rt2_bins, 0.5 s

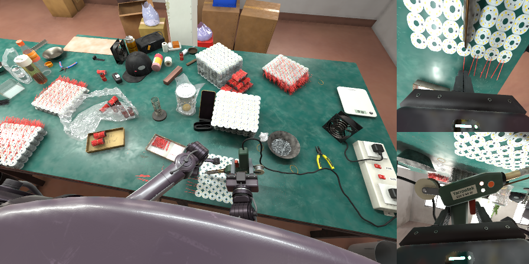R 430 -100 891, 97 4 -23, -11 95 -30, 54. L 390 108 773, -1 16 -99, -100 -9 0, 0. Base. Head 12 58. Camera 121 14 1567, 52 11 -85, 21 -98 0

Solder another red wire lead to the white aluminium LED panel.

0 129 131 128 128 128 128 151 132 125 128 128 128 128 255 128 128 128 128 128
